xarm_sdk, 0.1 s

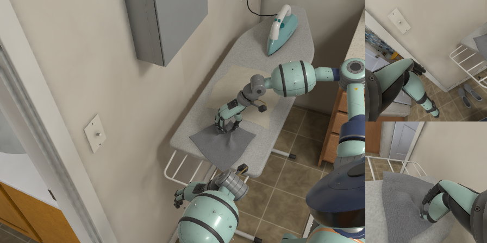R 512 -376 916, 1 -1 -100, 82 57 0, 22, tips 15 29 124, 22 64 127, 4 69 126, -14 69 123. L 426 51 1062, 0 0 -100, -100 0 0, 96, tips 15 12 123, 21 -106 124, 4 -106 125, -13 -107 122. Camera 117 577 2097, 36 -57 -74, -89 -45 -8
right.set_servo_cartesian([512.2, -376.2, 916.4, -180.0, 0.9, 124.6])
right.set_gripper_position(193)
right.move_thumb(14.9, 29.2, 124.0)
right.move_index(21.9, 63.6, 126.5)
right.move_middle(4.3, 68.6, 126.5)
right.move_ring(-13.7, 69.5, 122.7)
left.set_servo_cartesian([426.1, 51.1, 1061.8, 180.0, 0.1, -90.0])
left.set_gripper_position(850)
left.move_thumb(15.0, 12.0, 123.1)
left.move_index(21.1, -105.6, 124.2)
left.move_middle(4.0, -106.2, 125.3)
left.move_ring(-12.6, -106.9, 121.5)

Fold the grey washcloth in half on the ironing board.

right.set_servo_cartesian([506.0, -376.4, 918.2, -180.0, 0.9, 124.6])
right.set_gripper_position(474)
right.move_thumb(14.9, 14.2, 124.0)
right.move_index(19.9, 84.6, 123.5)
right.move_middle(3.3, 83.6, 123.5)
right.move_ring(-12.7, 78.5, 121.7)
